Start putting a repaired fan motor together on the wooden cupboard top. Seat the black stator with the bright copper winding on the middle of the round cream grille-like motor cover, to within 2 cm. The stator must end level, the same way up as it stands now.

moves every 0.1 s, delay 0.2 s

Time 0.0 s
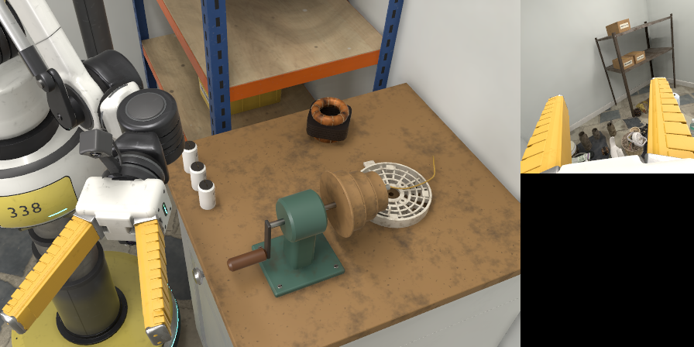C547 R460619312487507401401509514111e413543425

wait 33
R502502504504498497500
R505505509509496494500
R509508519517493489500
R514513528526490485500
R518516536533488482500
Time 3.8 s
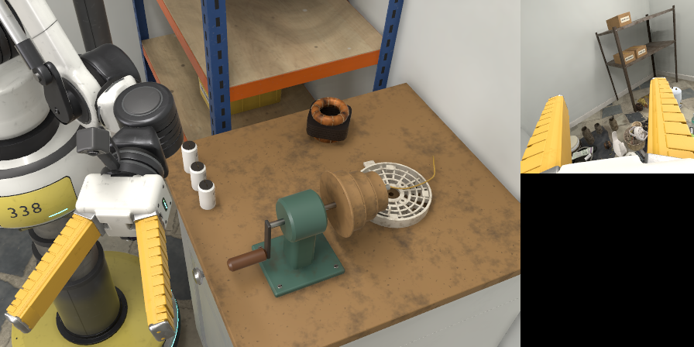C547 R460620314490513401401512512111e410542428

R521519542537488482500
R525520548539490484500
R528522555540491486500
R528522558535492489500
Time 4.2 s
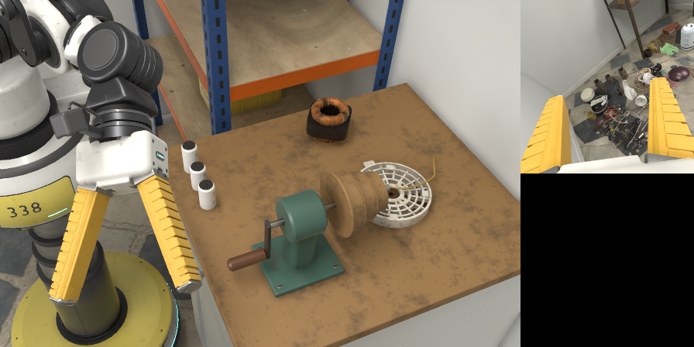C547 R467627327510552415405531507111e393537442

R528522558529492491500
R528522560523493491500
R527521559517494490500
R527522560514495487500
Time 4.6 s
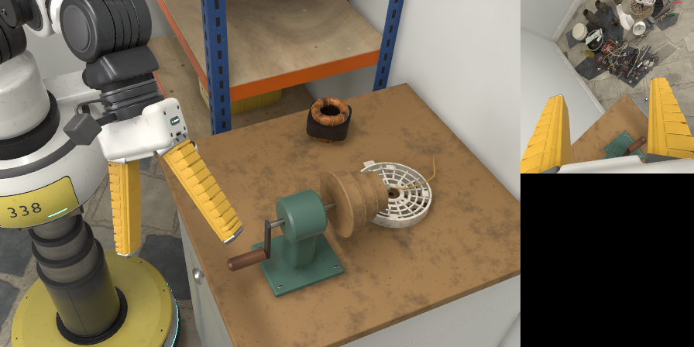C547 R479636350529582451410541515111e387536448

R527522558512495486500
R527522559513496485500
R526521558514496485500
R526521558516495487500
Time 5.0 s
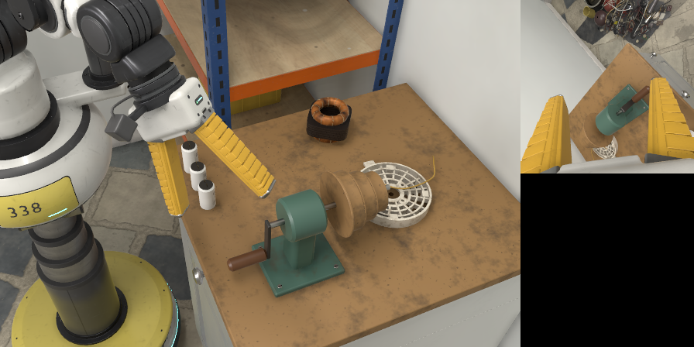C547 R490645374545584469417552519111e386536449

R526521559518495489500
R526522560520495494500
R525522559521495499500
R525523559521495504500
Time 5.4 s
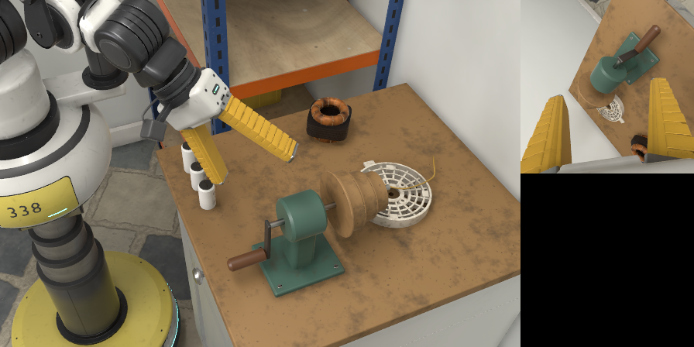C547 R501653398562578488426562526111e391536446

R526523560520495507500
R525523559519494510500
R525524558517493512500
R525524558516492513500
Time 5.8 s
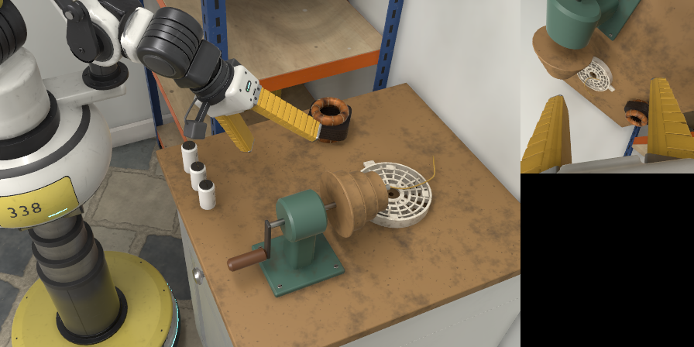C547 R510661420561579510424554537111e405538441

R526524559515491514500
R525524558515490513500
R525524557515489513500
R522522550514490512500
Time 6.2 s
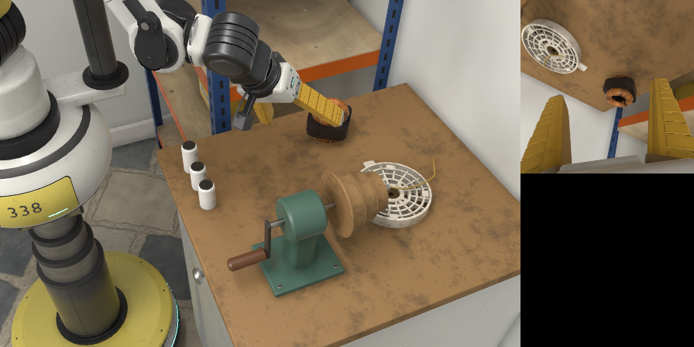C547 R521672446543583535413529539111e424545440

R518518542512490511500
R513513531509492509500
R508509519506495506500
R503505509503498503500
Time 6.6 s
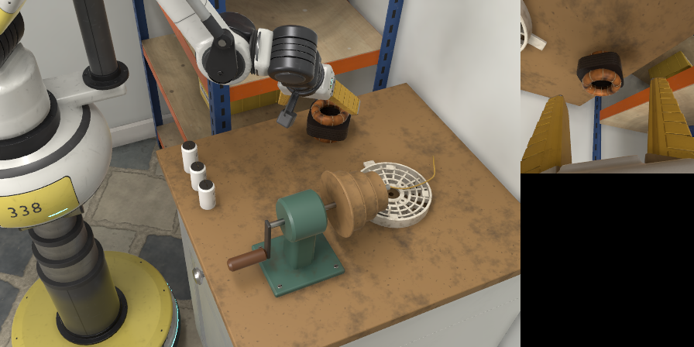C547 R530680467523580555405507530111e443556441

R501501503
hold
hold
hold
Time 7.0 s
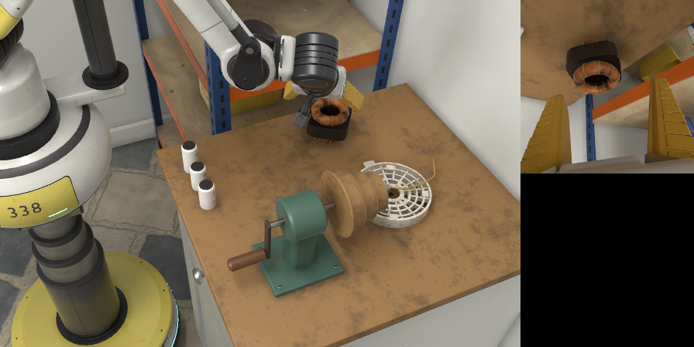C547 R532682473516578560403500526111e448561442

hold
hold
hold
hold
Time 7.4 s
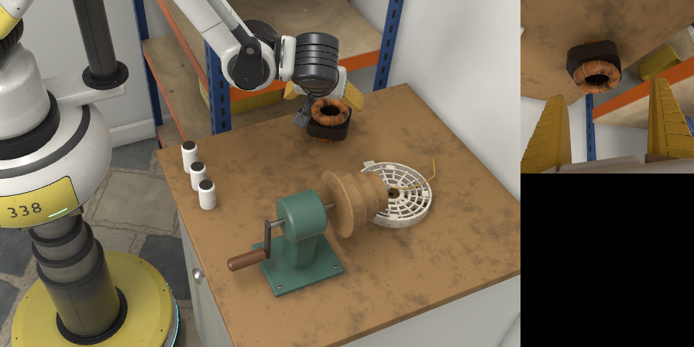C547 R533682473516578560403500526111e448561442

R502505499500499500500
R505511500
R508521502500498500500
R510528505500498500500
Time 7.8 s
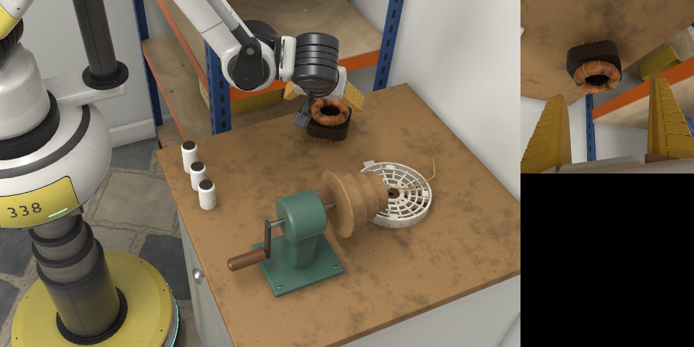C547 R533683472516578560403500526111e449561442

R509531511
R507527515
R504520514
R502512510
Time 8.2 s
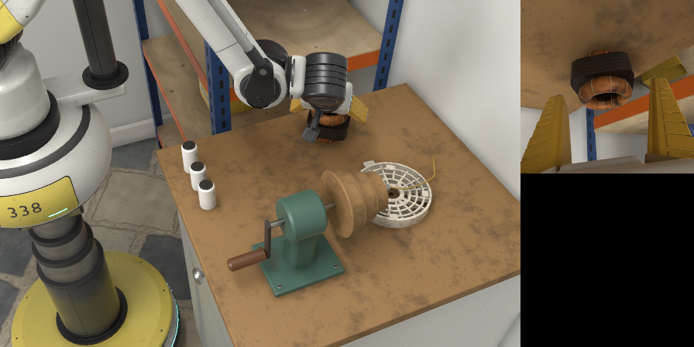C547 R536692474515578561403500523111e457569442

R500505504
R500502502
hold
R500500500500499500460
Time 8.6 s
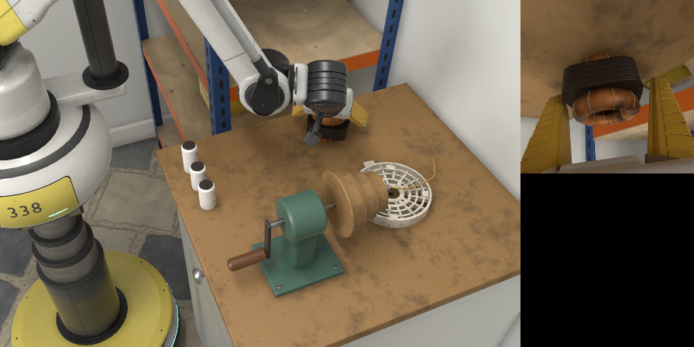C547 R538699479515578561403500523111e460573444

R500500500500499500460
R500500500500500500460
hold
hold
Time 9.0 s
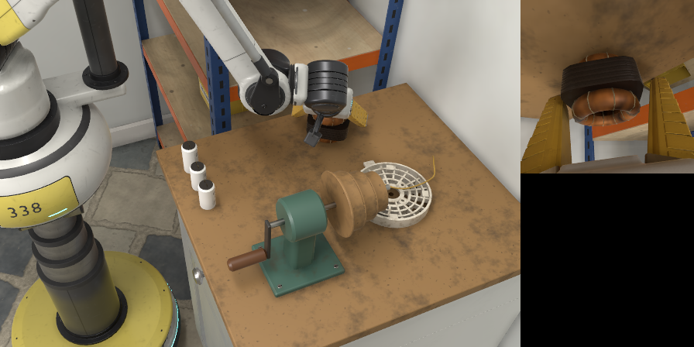C547 R538699479514578561403500523111e460574444

R500500500500500500460
R500499500500500500490
R500499500500500500490
R500499500500500500490
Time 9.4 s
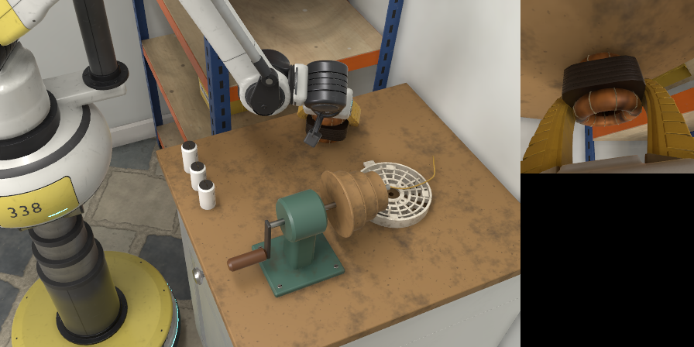C547 R538699479515578561403501523084e460574444

hold
hold
hold
hold
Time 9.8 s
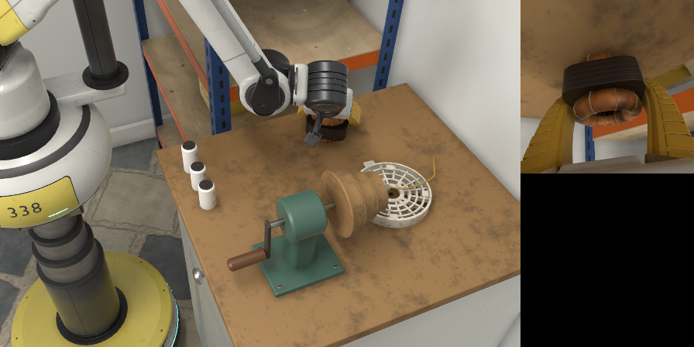C547 R538699479515578561403501523084e460574444

hold
hold
R500492499
R501485498
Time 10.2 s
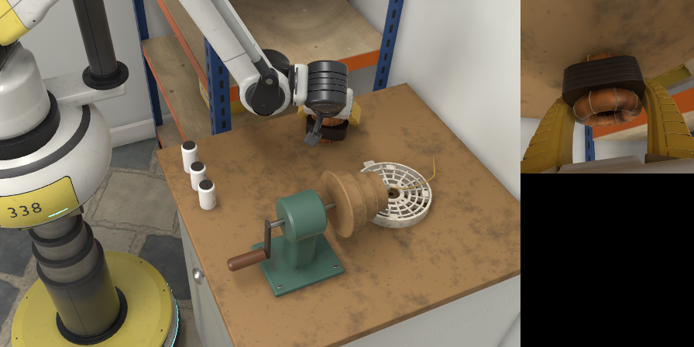C547 R538699479515578561403501523084e460574444

R504475491
R507467484
R508472483
R506482487
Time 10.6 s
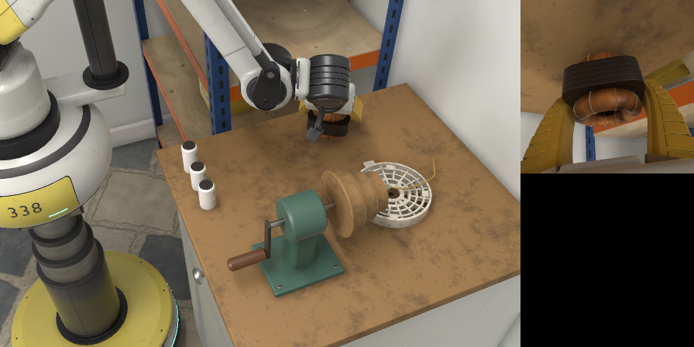C547 R539694478515578561403500523084e458571444

R504492493500500500500
hold
hold
hold
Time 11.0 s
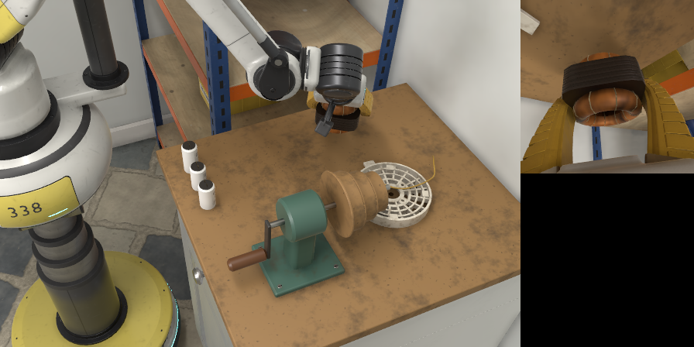C547 R541687473514578561403500523084e455567442

hold
hold
hold
hold
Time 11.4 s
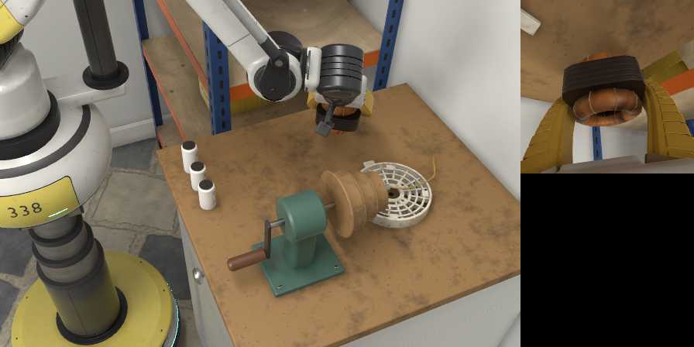C547 R541687473514578561403500523084e455567442

R502497496499504500500
R504497492499508500500
R508497485500515500500
R512498480500521500500
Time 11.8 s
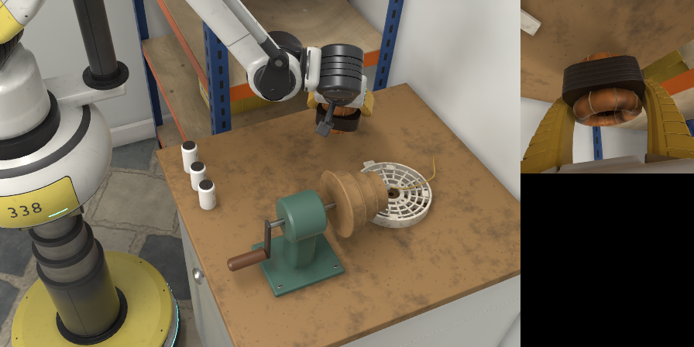C547 R542687472516578561403500525084e455567442

R515498475499526500500
R515498473499529500500
R516497472499530500500
R516497471499530500500
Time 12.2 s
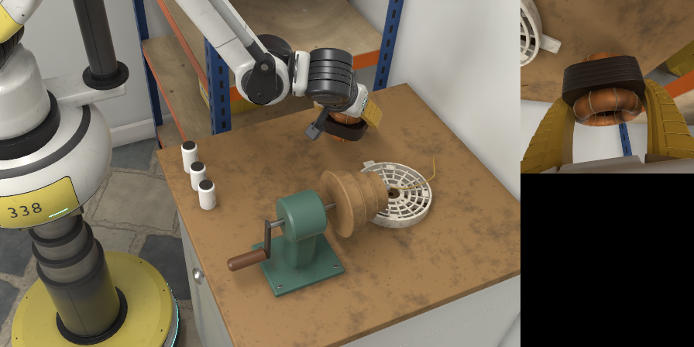C547 R547687465531578554413500550084e453565440

R516496472499530500500
R515496472499530500500
R515496472499530500500
R515496472499530500500
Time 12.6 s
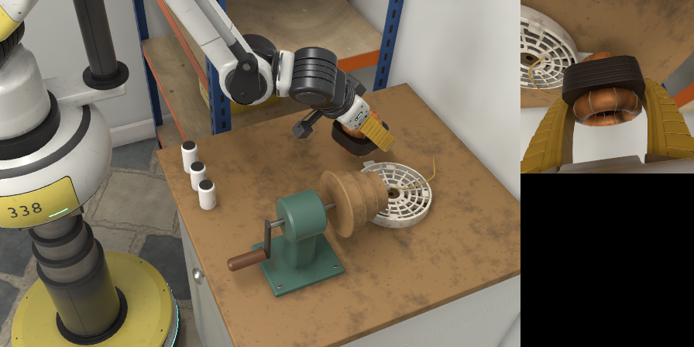C547 R553687453550578537442500581084e450563440

R515497472499530499500
R515497473499530499500
R514499475500528500500
R513499477500526500500
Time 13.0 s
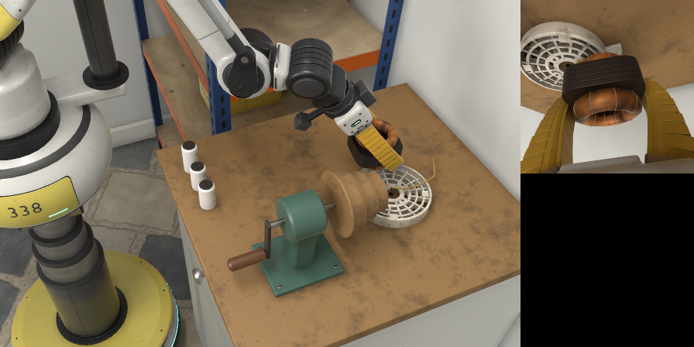C547 R560686442561578512480500598084e450562442

R509499482499520500500
R505498489499512500500
R502498495499506500500
hold
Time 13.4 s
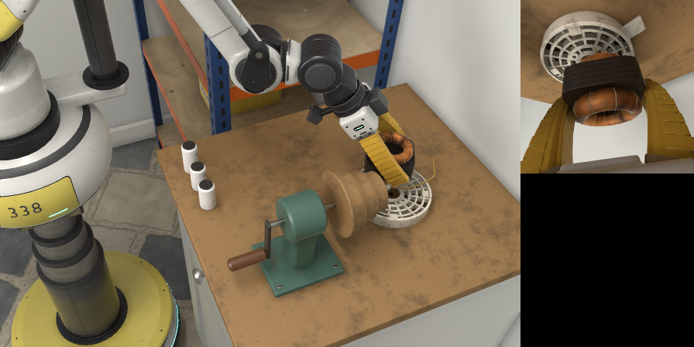C547 R565687432562578490515500599084e452564444

hold
hold
hold
hold
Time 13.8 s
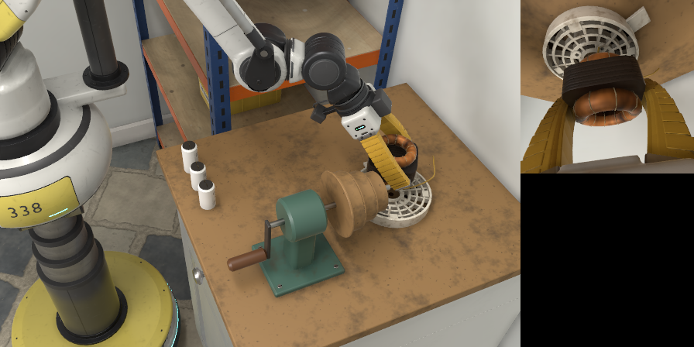C547 R566687431562578486521501598084e453565445

R499498500501500501500
hold
R500501497
R502504493
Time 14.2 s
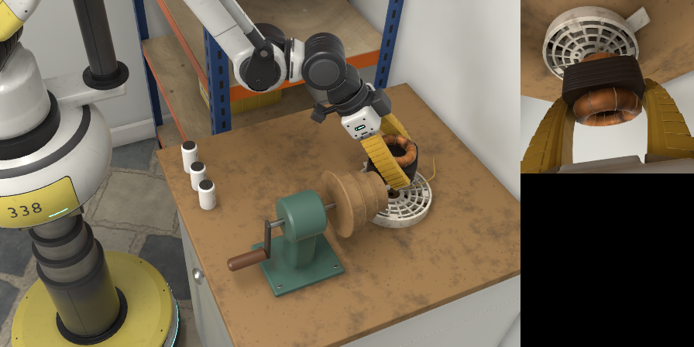C547 R566687431561578487521500598084e453565445

R503509490
R503511490
R502510494
R501507498
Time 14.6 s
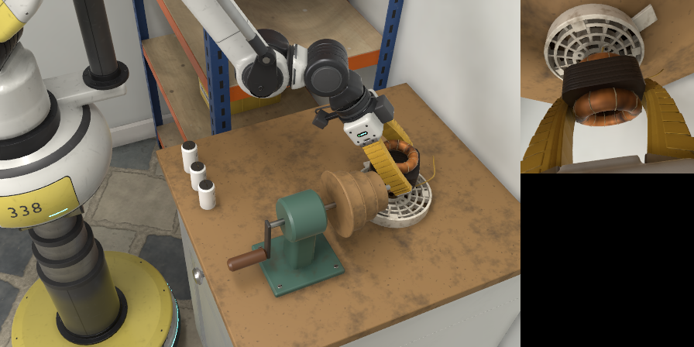C547 R567689429561578487521500598084e454567443

hold
R498499500
hold
hold
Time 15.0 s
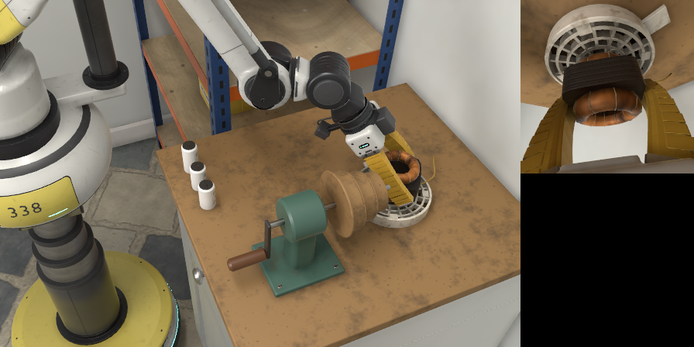C547 R568693427561578487521500598084e457569442

hold
R500501500500500500515
hold
hold
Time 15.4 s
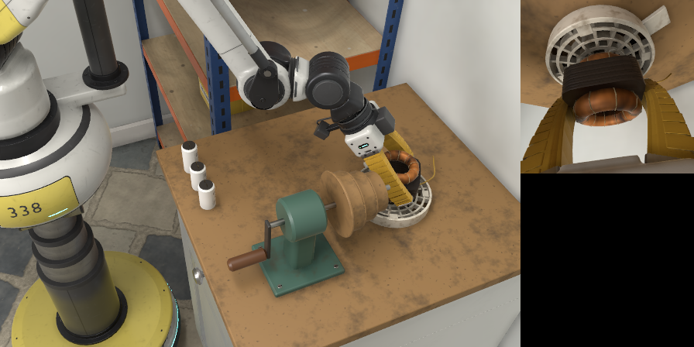C547 R568693427561578487521500598084e457569442

hold
hold
hold
R500498500
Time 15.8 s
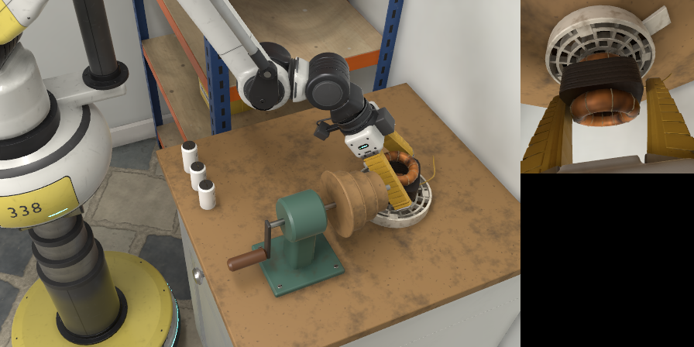C547 R568693427561578487521500598102e457570442

R500494500
R499487500
R498477500
R498467500
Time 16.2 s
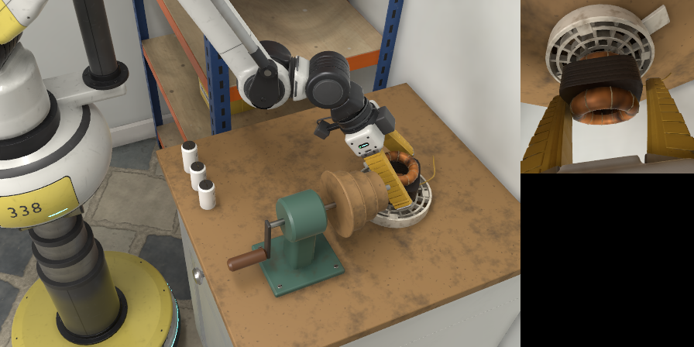C547 R568692427561578487521500598102e456569442

R497460501499500499500
R497458501
R497460501500500498500
R498466500500500498500
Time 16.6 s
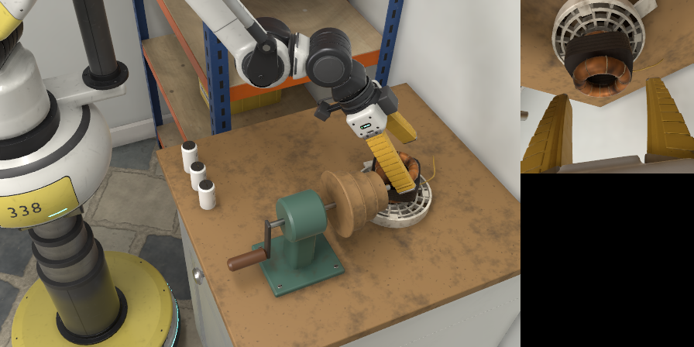C547 R567682427561578487521500598102e449561443

R499476500
R500486501
hold
R500499500
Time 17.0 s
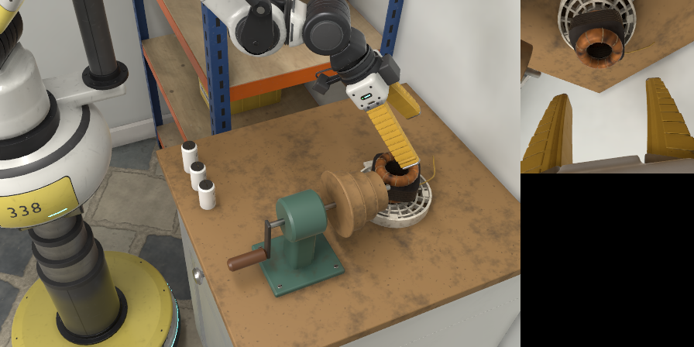C547 R566666427562577487521500598102e440554444

hold
hold
hold
hold
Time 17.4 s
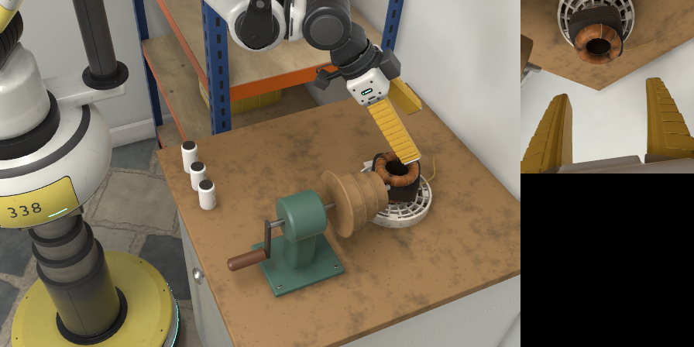C547 R566665427563577487521500598102e440553444

hold
hold
hold
hold
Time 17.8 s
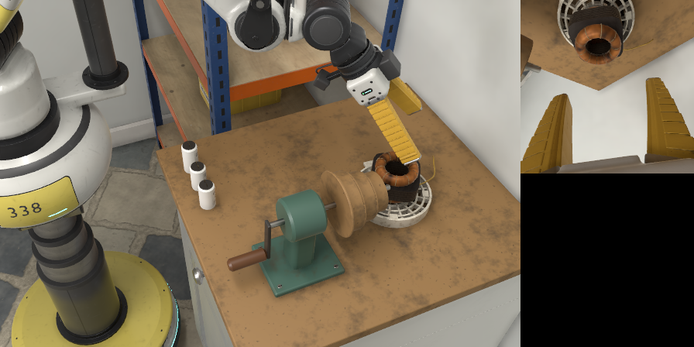C547 R566665427563577487521500598102e440553444

hold
hold
hold
hold
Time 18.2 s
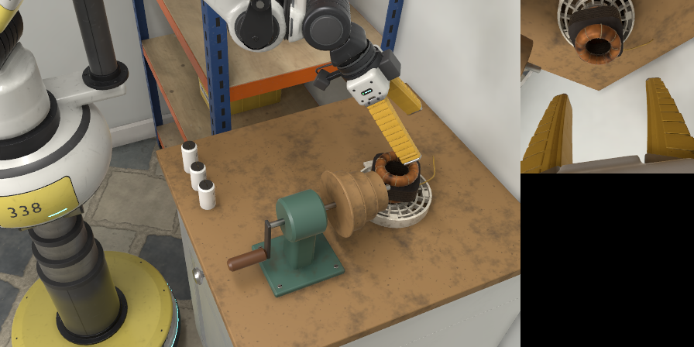C547 R566665427563577487521500598102e440553444

hold
hold
hold
hold
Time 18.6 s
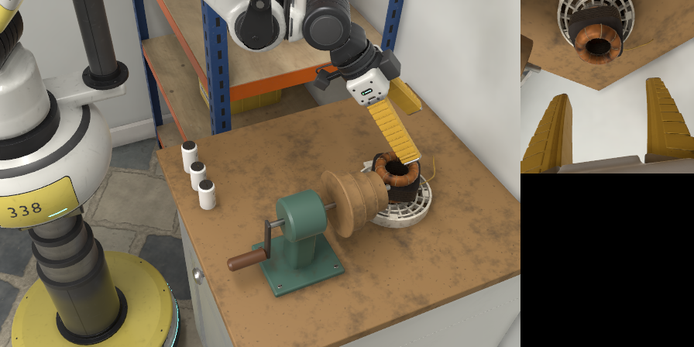C547 R566665427563577487521500598102e440553444

hold
hold
hold
hold
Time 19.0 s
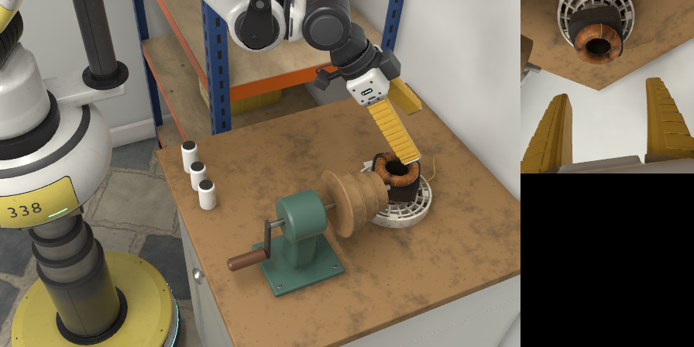C547 R566665427563577487521500598102e440553444

done
